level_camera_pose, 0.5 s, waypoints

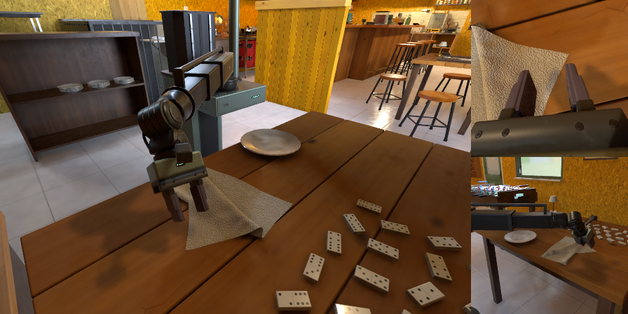R -85 308 327, 33 78 -53, -78 -9 -61, 40. Camera 359, 0 50 86, 100 -1 0
R479577332533578447422491439040

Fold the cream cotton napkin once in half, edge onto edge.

R479577328538579451421500438040
